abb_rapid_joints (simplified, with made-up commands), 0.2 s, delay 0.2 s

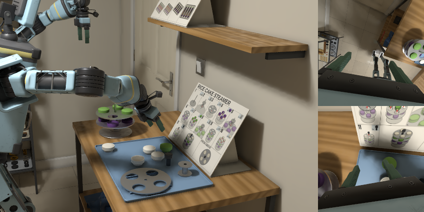R joints 121 56 -123 96 -104 39 36, 596 -338 102, 54 13 -83, 23 -97 0, 69. L joints 135 45 -88 81 -72 115 -139, 481 309 403, 0 0 -100, 0 -100 0, 110. Torso joints 484. Base. Camera -163 -1718 725, 46 83 -32, 88 -48 2
T_ROB_R: MoveAbsJ [120.5,55.6,-123.4,96.3,-103.7,39.2,36.3], v10, fine, tool0;
T_ROB_R: g_MoveTo 68.7;
T_ROB_L: MoveAbsJ [134.7,45.1,-88.1,81.2,-71.7,115.0,-139.4], v10, fine, tool0;
T_ROB_L: g_MoveTo 110.0;
Set_torso [484.4];
Set_base [0.0,0.0,0.0];

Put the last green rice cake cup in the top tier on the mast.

T_ROB_R: MoveAbsJ [113.6,56.5,-119.7,81.0,-81.4,38.2,-0.6], v400, fine, tool0;
Set_base [0.0,-0.1,0.0];
